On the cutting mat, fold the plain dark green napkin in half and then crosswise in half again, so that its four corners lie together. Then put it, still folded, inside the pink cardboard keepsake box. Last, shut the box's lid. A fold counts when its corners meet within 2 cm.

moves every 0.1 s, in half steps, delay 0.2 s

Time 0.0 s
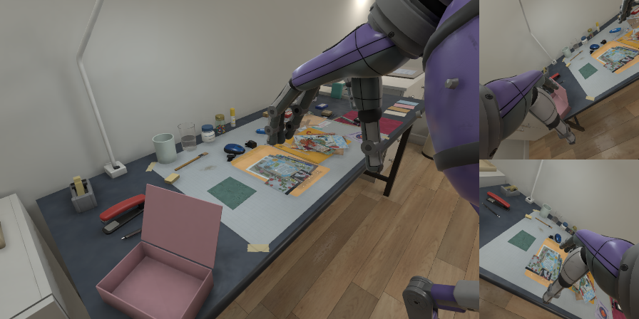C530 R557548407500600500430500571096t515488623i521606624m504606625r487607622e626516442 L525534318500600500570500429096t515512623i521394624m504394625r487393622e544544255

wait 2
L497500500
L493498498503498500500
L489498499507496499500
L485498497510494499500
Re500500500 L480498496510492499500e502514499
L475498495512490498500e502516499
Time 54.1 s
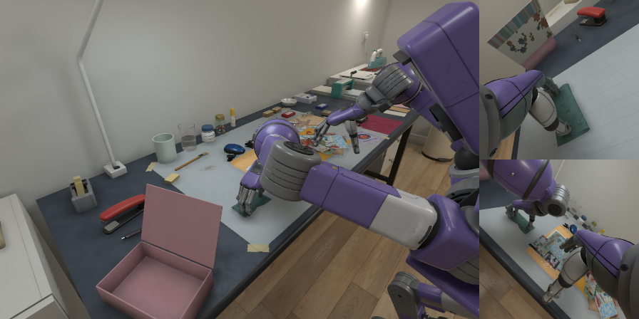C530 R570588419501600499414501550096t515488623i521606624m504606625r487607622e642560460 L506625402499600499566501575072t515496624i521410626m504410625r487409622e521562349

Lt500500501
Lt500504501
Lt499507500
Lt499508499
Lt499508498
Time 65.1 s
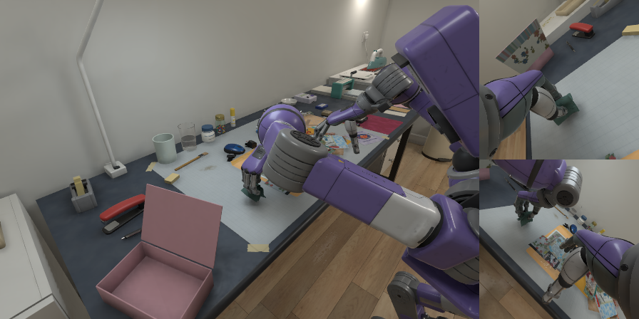C530 R570588419501600499414501550096t515488623i521606624m504606625r487607622e642560460 L507614405500600501574499567005t518464625i521444626m504444625r487443622e523557348

L502494487514530480500
L504494489512530480500
L502496490510528478500e488504452
L502496490510528478500e491504458
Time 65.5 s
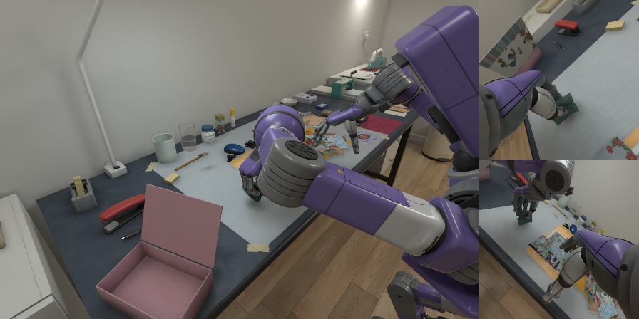C530 R570588419501600499414501550096t515488623i521606624m504606625r487607622e642560460 L508613403513599508584484551005t518464625i521444626m504444625r487443622e519557337

L502496490510528478500
L502496490507528478500
L501496492506528476500
L502496490505530475500
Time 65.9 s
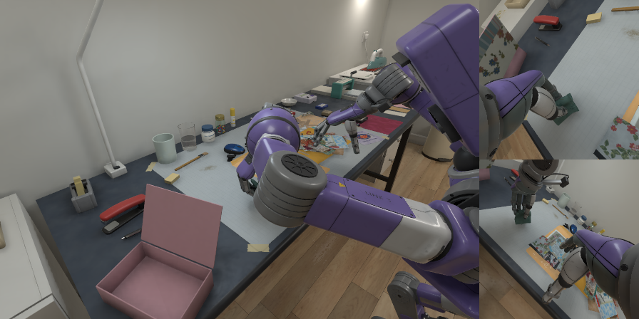C530 R570589419501600499414501550096t515488623i521606624m504606625r487607622e642560460 L510612401531595511589467531005t518464625i521444626m504444625r487443622e517559328

L502498490503530476500
L502500493502528477500
L502500493502528477500
L504502492501528476500
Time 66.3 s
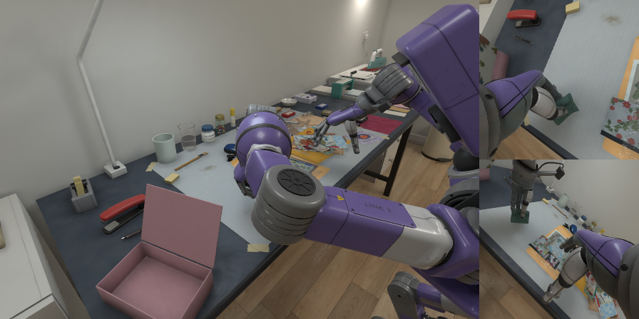C530 R570588419501600499414501550096t515488623i521606624m504606625r487607622e642560460 L511611399546588507587453513005t518464625i521444626m504444625r487443622e516562323

L504504492499528474500
L505506493498528476500
L505506493496528477500e498506520
L506506495495528478500
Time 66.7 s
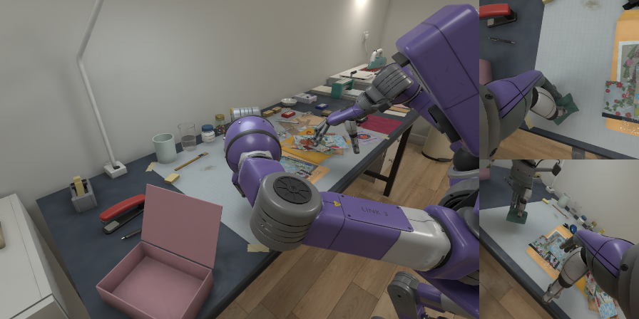C530 R570588419501600499414501550096t515488623i521606624m504606625r487607622e642560460 L512611397563577495577437493005t518464625i521444626m504444625r487443622e515565324

L506506495493528477500
L506508495493528477500
L506510495492528478500
L506510495489528478500
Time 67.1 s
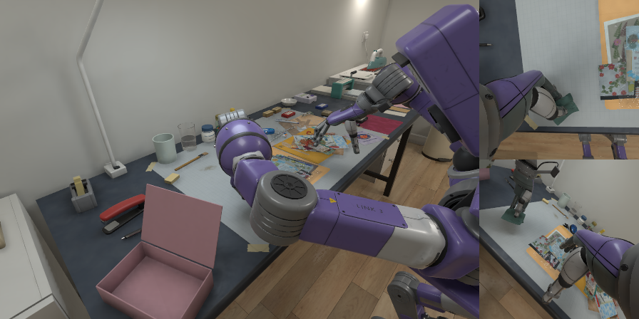C530 R570588419501600500414501550096t515488623i521606624m504606625r487607622e642560460 L514611395572565478562424481005t518464625i521444626m504444625r487443622e515567329

L506510495487528479500
L507510496487528479500e512504551
L509510495487528479500e514496551
L507514496487530482500e519498550
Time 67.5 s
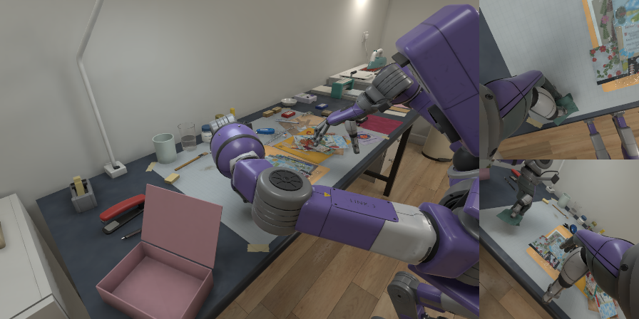C530 R570588419501600500414501550096t515488623i521606624m504606625r487607622e642560460 L515613393575550458544414476005t518463625i521444626m504444625r487443622e516571337

L504520499488530486500e520502548
L500530506499524498500e513496528
L491534511512514514500e500492500
L483528517519508523500e496488485
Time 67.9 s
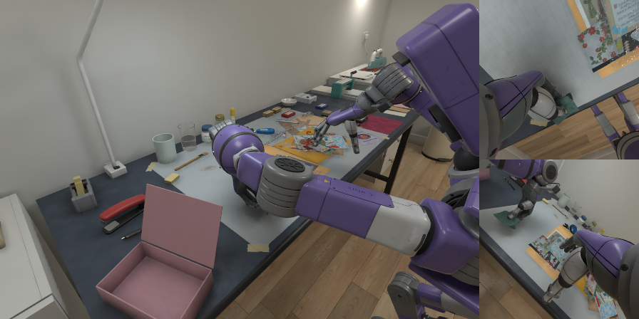C530 R570588419501600500414501550096t515488623i521606624m504606625r487607622e642560460 L516615392570536438527407476005t518463625i521444626m504444625r487443622e520571348

L478516521525502526500e491488474
L475508526528500526500e493482470
L475504526526500525500
L477504525524498522500
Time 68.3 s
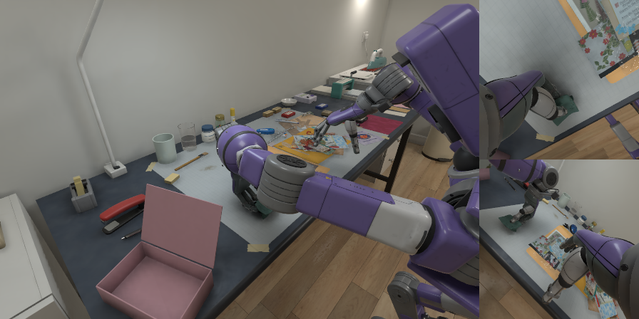C530 R570588419501600499414501550096t515488623i521606624m504606625r487607622e642560460 L513622395560552439537414464005t518463625i521444626m504444625r487443622e519569346

L480500520520498517500
L488500510512500511500
L495500504
hold
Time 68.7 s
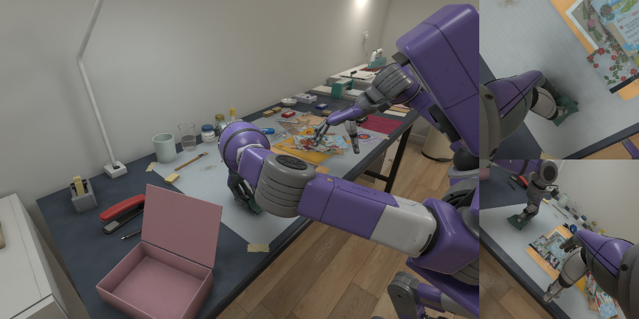C530 R570589419501600499414501550096t515488623i521606624m504606625r487607622e642560460 L508623400551569448548427451005t518463625i521444626m504444625r487443622e518566342

hold
L502500499508500509500t496502500i500497500m500497500r500497500
L502500499517500517500t496508499i500490499m500492500r500492500
L500500500521500522500t496516499i500485499m500486500r500488500
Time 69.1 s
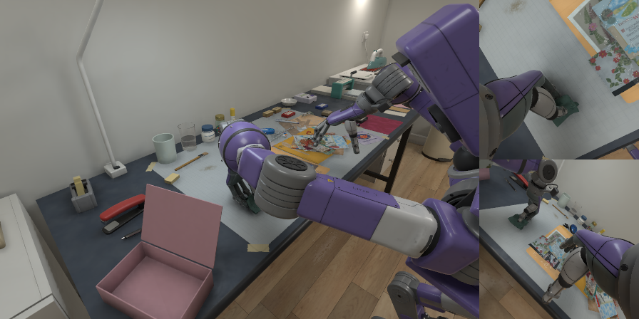C530 R570589419501600499414501550096t515488623i521606624m504606625r487607622e642560460 L507623401549572451551431449005t518463625i521444626m504444625r487443622e518566341

L498500501522498523500t499515500i500485500m500486500
L497500503525498523500t500510500i500491500m500488500r500490500
L497504500526500525500t501503500i500493501m499491500
L497504500526500525500i500494501m499493500
